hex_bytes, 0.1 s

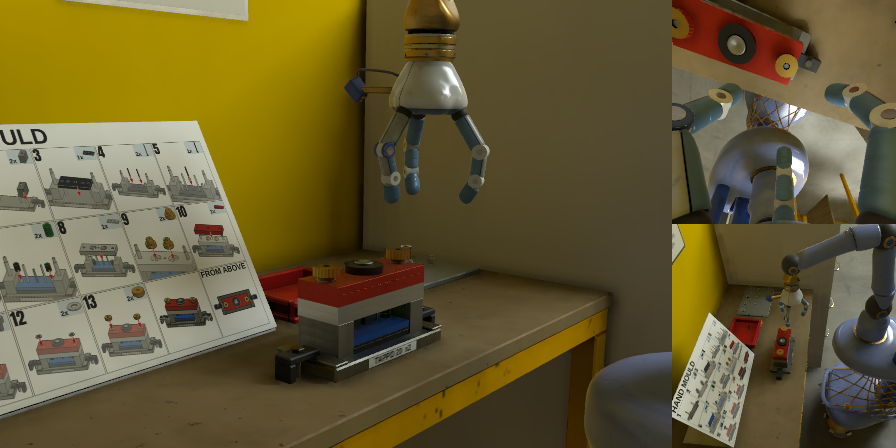R 106 104 898, -1 100 1, 77 0 63, 85, tips 0 -51 147, 43 25 147, -43 25 146. Base. Camera 295, 0 16 99, 100 -1 0

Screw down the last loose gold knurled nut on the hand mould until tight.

79C82C7B380080080060C800800800800800800800800800800800800
